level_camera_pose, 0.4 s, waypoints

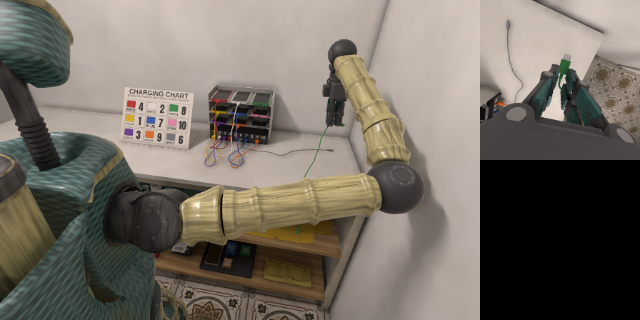R 358 374 877, 10 99 -1, -11 0 -99, 15. Base. Camera 1392, 1 54 84, 100 -3 0
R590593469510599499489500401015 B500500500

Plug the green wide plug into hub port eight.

R604556472511599499489500401005
